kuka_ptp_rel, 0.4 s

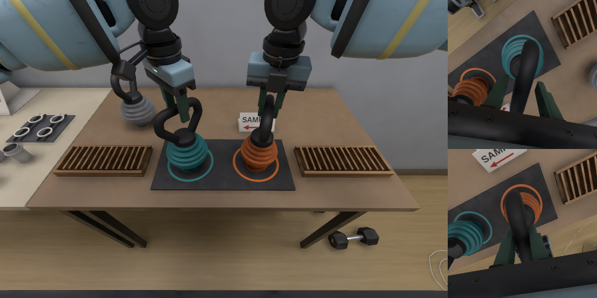R joints 140 24 -99 87 107 -90 74, 547 -104 988, 1 -1 -100, -21 -98 1, 23. L joints 132 25 -87 87 100 -98 -164, 546 109 988, 0 0 -100, 72 69 0, 45. Torso joints 355. Base. Head 0 50. Camera 209 0 1251, 64 0 -77, 0 -100 0

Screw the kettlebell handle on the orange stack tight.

R: PTP_REL {A1 3.04, A2 -1.16, A3 -4.76, A4 -0.92, A5 3.64, A6 2.27, A7 49.17}
R: GRIP(0.0)
L: PTP_REL {A1 0.14, A2 -0.03, A3 -0.01, A4 -0.08, A5 0.17, A6 -0.09, A7 1.91}
L: GRIP(62.5)
